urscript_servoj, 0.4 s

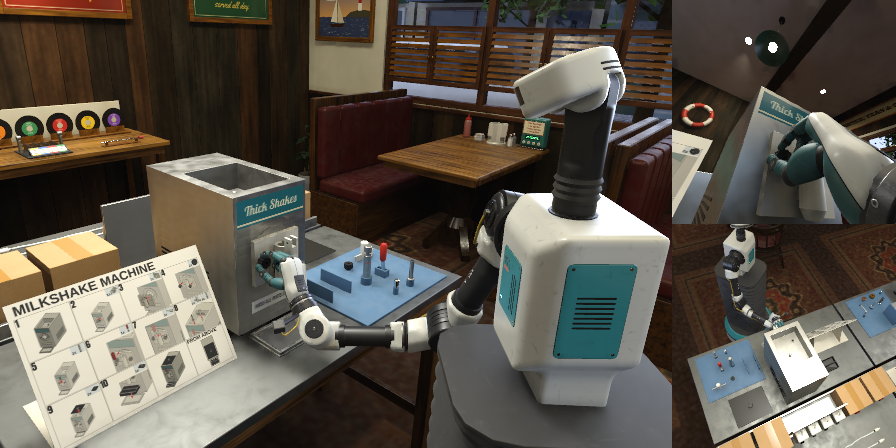R joints 11 16 76 -121 -60 141, 549 -389 219, 77 -64 1, -17 -19 97, 4, tips 27 35 122, 18 62 125, 6 45 69, -10 42 62, -22 41 56. Torso joints 336. Base. Camera 346 708 759, 2 -93 -36, -100 -4 3
servoj([0.2006, 0.2777, 1.3209, -2.1178, -1.0435, 2.4655])
rq_move(244)
set_thumb([0.027, 0.035, 0.122])
set_index([0.018, 0.062, 0.125])
set_middle([0.006, 0.045, 0.069])
set_ring([-0.010, 0.042, 0.062])
set_little([-0.022, 0.041, 0.056])
set_torso([0.336])
set_base([0.000, 0.000, 0.0000])

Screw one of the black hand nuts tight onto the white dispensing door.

servoj([0.1947, 0.2775, 1.3182, -2.1125, -1.0483, 2.4653])
rq_move(201)
set_thumb([0.024, 0.022, 0.124])
set_index([0.015, 0.070, 0.125])
set_base([0.000, 0.000, -0.0016])
